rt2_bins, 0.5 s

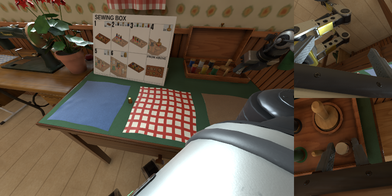R 206 -728 830, 37 -37 -85, -70 -71 0, 34. L 191 334 893, -8 -36 -93, 97 -23 0, 110. Base. Head -35 46. Camera 106 -46 1105, 57 -40 -72, -57 -82 0

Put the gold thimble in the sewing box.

0 127 133 145 128 128 130 175 128 128 128 128 128 128 0 128 128 128 128 128
